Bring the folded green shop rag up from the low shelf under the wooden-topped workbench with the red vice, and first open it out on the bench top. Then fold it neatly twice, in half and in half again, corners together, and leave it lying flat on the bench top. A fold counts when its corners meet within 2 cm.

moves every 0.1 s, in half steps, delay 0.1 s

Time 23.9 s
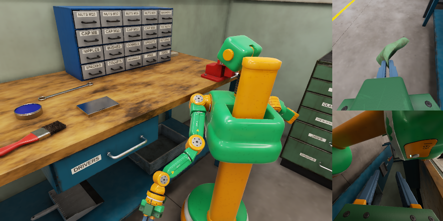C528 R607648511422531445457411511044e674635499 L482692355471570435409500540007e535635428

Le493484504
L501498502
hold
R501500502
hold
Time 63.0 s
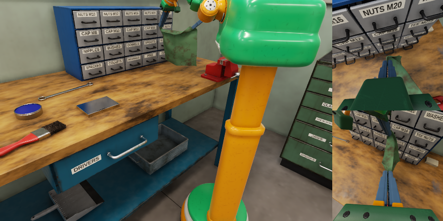C528 R537536558431567527536500593002e621520529 L493535573469585543581500558002e502478498

hold
hold
hold
hold
hold
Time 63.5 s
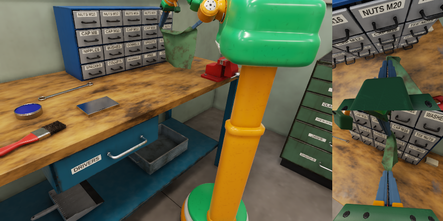C528 R538536558431567527536500593002e621521529 L493535573469585543581500558002e502478498

hold
R505500497
hold
hold
hold
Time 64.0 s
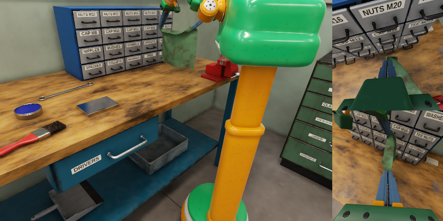C528 R538536558431567527536500593002e621521529 L493535573469585543581500558002e502478498

hold
hold
hold
hold
hold
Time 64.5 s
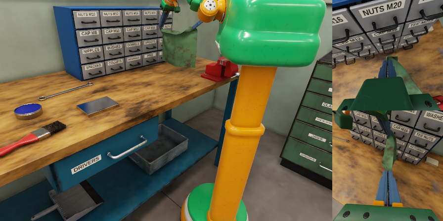C528 R538536558431567527536500593002e621521529 L493535573469585543581500558002e502478498

hold
hold
hold
hold
hold
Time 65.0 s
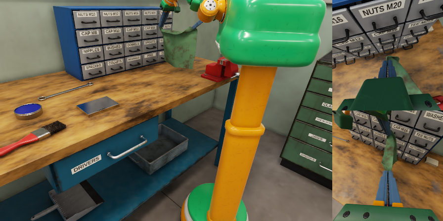C528 R538536558431567527536500593002e621521529 L493535573469585543581500558002e502478498

hold
hold
hold
hold
hold
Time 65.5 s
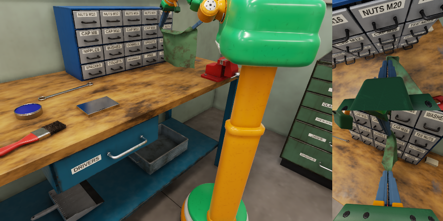C528 R538536558431567527536500593002e621521529 L493535573469585543581500558002e502478498

hold
hold
hold
hold
hold
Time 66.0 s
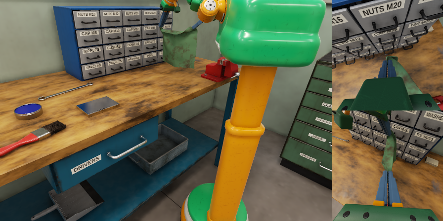C528 R538536558431567527536500593002e621521529 L493535573469585543581500558002e502478498

hold
hold
hold
hold
hold
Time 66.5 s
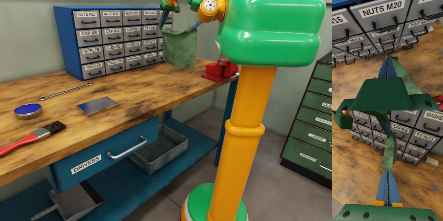C528 R538536558431567527536500593002e621521529 L493535573469585543581500558002e502478498

hold
hold
R502500499501502502500 L500500500500498500500
R503502501 L495500503500496500500
R505504504500504500500 L491502508501494502500
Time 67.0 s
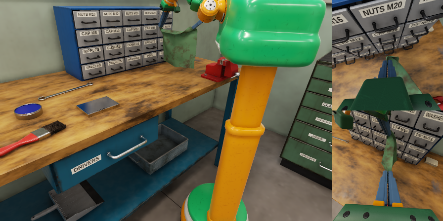C528 R538536558431567527537500593002e621521529 L493535574469585542581500559002e502478498

R506506506500506500500 L489504512503494501500
R505506504 L489504509
R504504502 L493502504500496500500
R503502498500502500500
L501498497501498502500
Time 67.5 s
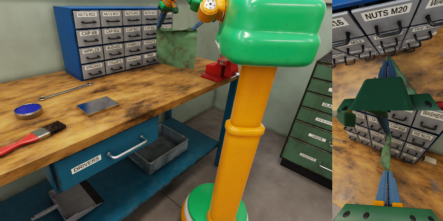C528 R538537560432567529539500592002e622522528 L490537577468585541578500562002e503479501

hold
hold
hold
hold
hold
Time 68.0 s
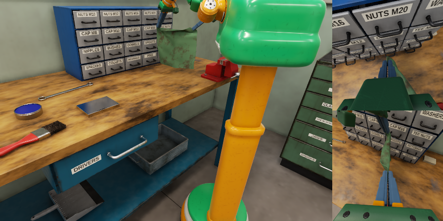C528 R538538560432567530540500592002e622522528 L490536577467585542578500562002e503479501

R503498498
hold
hold
hold
hold
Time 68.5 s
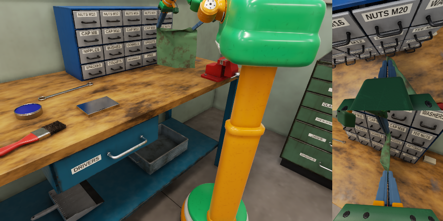C528 R538537560432567530540500592002e622522528 L490536577467585542578500563002e503479501

hold
hold
hold
hold
hold
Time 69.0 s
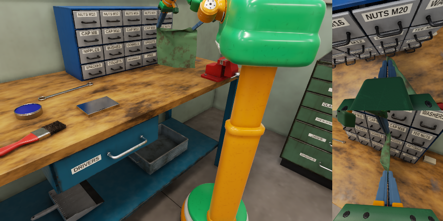C528 R538537560432567530540500592002e622522528 L490536577467585542578500563002e503479501

hold
hold
hold
hold
hold
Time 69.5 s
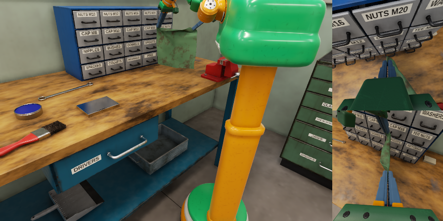C528 R538537560432567530540500592002e622522528 L490536577467585542578500563002e503479501

hold
hold
hold
hold
hold
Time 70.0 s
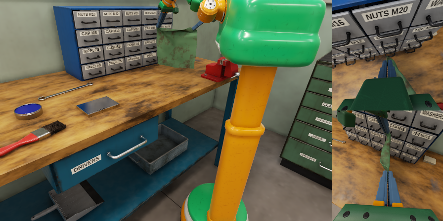C528 R538537560432567530540500592002e622522528 L490536577467585542578500563002e503479501

hold
hold
hold
hold
R508504502 L508504502
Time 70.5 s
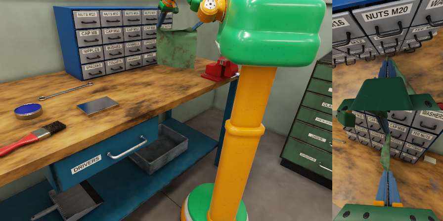C528 R538537560432567530540500592002e622522528 L490536577467585542578500563002e503479501

R514510507 L514510507
R522518512500502500500 L520516513
R526526514 L523526513e504518524
R517538501 L516540499497500499500
R505550482501498497500 L506550480496500498500
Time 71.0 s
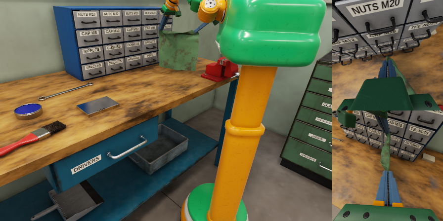C528 R542542563432567530540500591002e625524528 L494541580467585541578500563002e505480505

R493558464501496497500 L494558461497500495500
R486562449499494498500 L486560447497500495500
R483560442498492497500 L484560439495500496500
R485558441498490497500 L483560437492500496500
R485560441498490497500 L484558439492500496500
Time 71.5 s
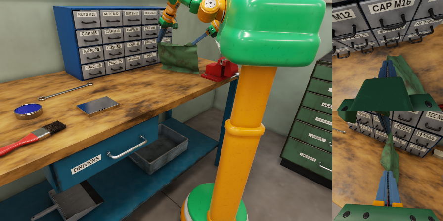C528 R539558552432568527536499593002e626534524 L491558569470587539578499562002e498485500

R483560442498490497500 L484558439492500496500
R483556442499492496500 L484556439492500496500
R483554444499492496500 L483554442493498497500
R484554446499490498500 L483554442493498497500
R485554448499490498500 L484552443493500497500
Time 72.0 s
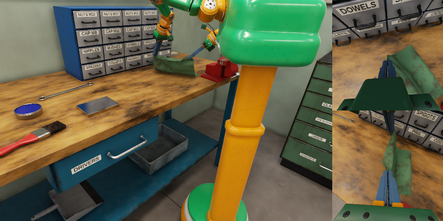C528 R533574536432570521528499596002e624542518 L485573554474590534578500562002e490494490

R486554447499492498500 L485552445493500497500
R488552448499492498500 L486552447
R486546454499492498500 L489546450496500498500
R489542457499492498500 L491540453495500496500
R490540463499494498500 L490536459
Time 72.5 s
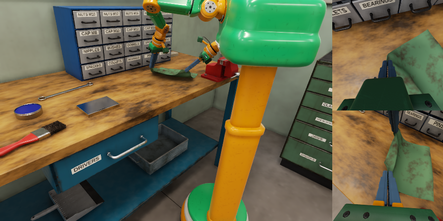C528 R529588523431571515521499598002e621549512 L481587540477592530578500562002e487502482

R492536467499494498500 L490534463496498498500
R494532468499494498500 L491530465
R493526471 L494528468497500499500
R495522477499496498500 L496520476497500499500
R497514485 L499514484
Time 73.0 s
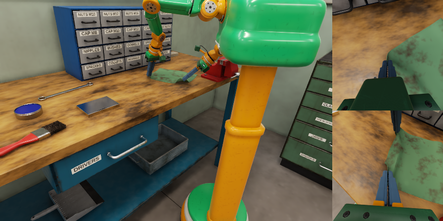C528 R526597515431572511516500599002e619552507 L478596532478594528578500562002e487502481

R502506492 L501506490
hold
hold
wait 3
R499500498
hold
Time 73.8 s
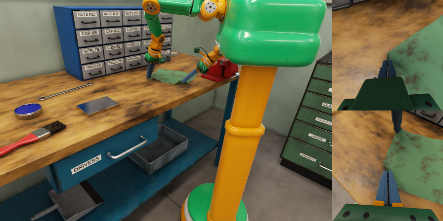C528 R526598514432572510515500599002e618552506 L478598531478594527578500562002e487503481

R502498499
hold
hold
R506488506501500502500 L504488507
R510472515501502502500 L507472517
R514454529501504502500 L515452533504500502500
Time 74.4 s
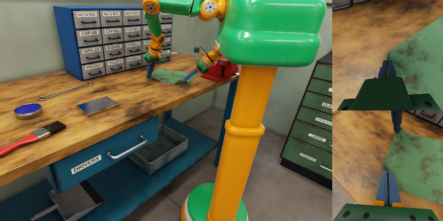C528 R526597515431572511515500599002e618552506 L478597531478594527578500563002e487503481

R519438543501506502500 L520436545505500504500
R520426549501508502500 L520428552505500504500
R522422552501508502500 L520422556507500503500e507478514
R522420555501508504500 L521420558508500504500e509478521
R522422555501510504500 L520422559508500504500e512472526
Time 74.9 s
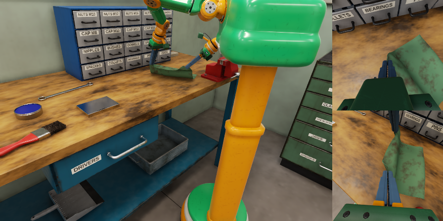C528 R530580527431571515521500598002e622546514 L482580543476592530578500563002e488496484

R522422555502510503500 L520422559508500504500
R522422555502510503500 L521422558508500504500
R523422557502510503500 L521422558508500504500
R523422557502512503500 L522422559508500504500
R522426555502510503500 L521426558506500506500
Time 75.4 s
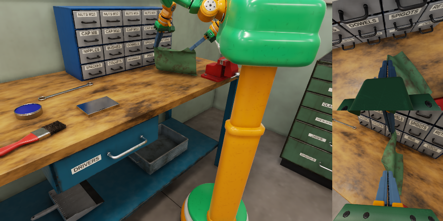C528 R536559543431569521529500596002e624536523 L488559559472589535578500563002e494486492

R524428554502510503500 L521428558506500506500
R524430554502510503500 L520430556508500504500
R522434552501510502500 L519432554508500504500
R520438549501510502500 L517436551506500506500e531494537
R519444543501508502500 L516444547505500504500e526506536
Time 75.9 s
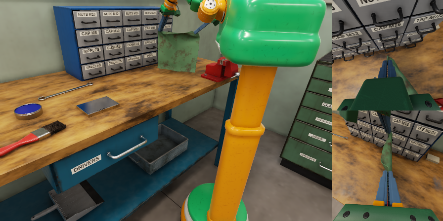C528 R541540558432568528538500593002e625525528 L493539575469587538578500563002e503479502

R515456533501506502500 L513458534505500504500e519510528
R510472522 L509472521
R507486510503504501500 L504484509
L503494501503500501500
hold
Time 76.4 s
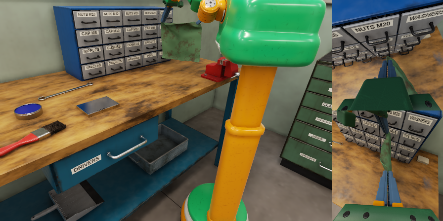C528 R544531567433567531542500591002e624517530 L496530584467585540578501562002e508479508

hold
hold
hold
hold
R505500497
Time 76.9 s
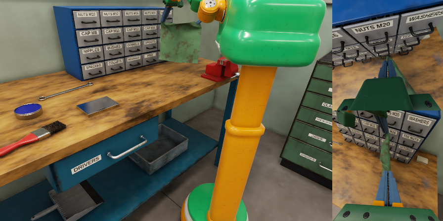C528 R544531567433567532543499591002e624517530 L496530584467585541578500562002e508479508

hold
hold
hold
hold
hold
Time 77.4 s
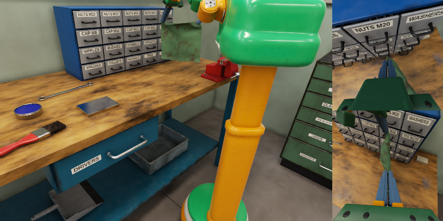C528 R544531567433567532543499590002e624518530 L496530584467585541578500562002e508479508

hold
hold
hold
hold
hold
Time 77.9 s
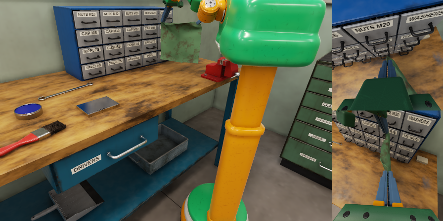C528 R544531567433567532543499590002e624518530 L496530584467585541578500562002e508479508

hold
hold
hold
hold
hold
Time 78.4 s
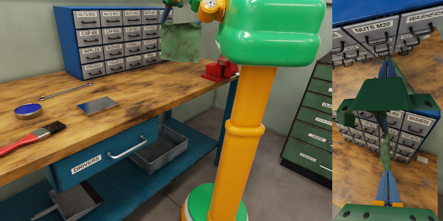C528 R544531567433567532543499590002e624518530 L496530584467585541578500562002e508479508

hold
hold
hold
hold
hold
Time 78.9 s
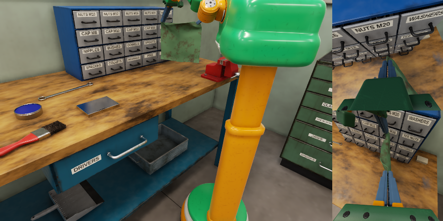C528 R544531567433567532543499590002e624518530 L496530584467585541578500562002e508479508

hold
R503508493 L500508493
R501518490498498501500 L500518488
R498534482498496501500 L497534481499500498500
R496548476499496498500 L493548476
